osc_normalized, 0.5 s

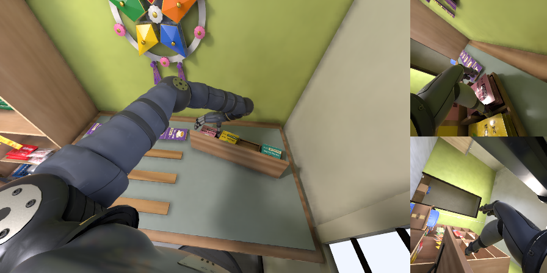R -10 203 -26, 7 100 0, -94 7 33, 96, tips 15 -12 123, 21 106 124, 4 106 125, -13 107 122, -28 104 102. L 594 244 63, -22 19 -96, 3 -98 -20, 96, tips 15 11 123, 21 -104 125, 4 -105 125, -13 -105 122, -28 -103 103. Base. Head 26 49. Camera 121 34 602, 59 29 -75, 44 -90 0

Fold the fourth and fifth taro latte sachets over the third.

[0.000, 0.000, 0.000, 0.000, 0.000, 0.000, -1.00, 0.000, 0.000, 0.000, 0.000, 0.000, 0.000, 0.000, 0.000, 0.000, 0.000, 0.000, 0.000, 0.000, 0.000, 0.000, -0.152, 0.408, 0.253, -0.018, 0.002, -0.072, -1.00, 0.000, -0.006, 0.000, 0.000, 0.000, 0.000, 0.000, 0.000, 0.000, 0.000, 0.000, 0.000, 0.000, 0.000, 0.000, 0.000, 0.000, 0.000, 0.000, 0.000]
